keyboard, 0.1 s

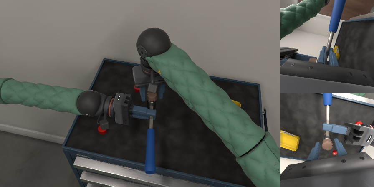R 37 650 527, 1 100 0, -98 1 -18, 45. L 38 690 481, 98 0 -22, 1 100 0, 10. Camera 817, 0 77 64, 100 0 0

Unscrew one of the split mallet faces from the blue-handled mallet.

R> x3 L> x10
